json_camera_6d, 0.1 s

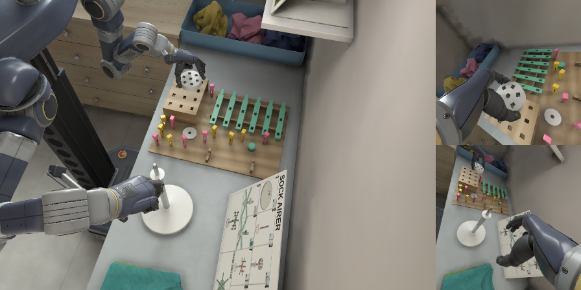R -180 136 755, -3 52 85, 70 -60 39, 70, tips 15 4 125, 24 89 126, 6 89 125, -10 40 66, -21 39 60. L -98 -235 1193, 10 66 74, -86 44 -27, 75, tips 15 -3 125, 23 -95 127, 6 -92 126, -10 -43 56, -22 -42 51. Base. Camera 1893, 3 -51 -86
{"right": {"position": [-0.180, 0.136, 0.755], "rotation": [-0.715, -0.607, 0.347, 0.699, -0.601, 0.387], "gripper": 0.070, "thumb": [0.015, 0.004, 0.125], "index": [0.024, 0.089, 0.126], "middle": [0.006, 0.089, 0.125], "ring": [-0.010, 0.040, 0.066], "little": [-0.021, 0.039, 0.060]}, "left": {"position": [-0.098, -0.235, 1.193], "rotation": [0.504, 0.610, -0.611, -0.858, 0.435, -0.272], "gripper": 0.075, "thumb": [0.015, -0.003, 0.125], "index": [0.023, -0.095, 0.127], "middle": [0.006, -0.092, 0.126], "ring": [-0.010, -0.043, 0.056], "little": [-0.022, -0.042, 0.051]}, "base": [0.000, 0.000, 0.000]}

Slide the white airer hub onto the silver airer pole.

{"right": {"position": [-0.179, 0.136, 0.755], "rotation": [-0.715, -0.608, 0.346, 0.699, -0.602, 0.387], "gripper": 0.071, "thumb": [0.015, 0.004, 0.125], "index": [0.024, 0.089, 0.126], "middle": [0.006, 0.089, 0.125], "ring": [-0.010, 0.041, 0.066], "little": [-0.021, 0.039, 0.060]}, "left": {"position": [-0.081, -0.226, 1.169], "rotation": [0.384, 0.670, -0.636, -0.921, 0.323, -0.216], "gripper": 0.060, "thumb": [0.016, -0.023, 0.125], "index": [0.023, -0.093, 0.127], "middle": [0.006, -0.079, 0.124], "ring": [-0.011, -0.044, 0.056], "little": [-0.021, -0.041, 0.052]}, "base": [0.000, 0.000, 0.000]}
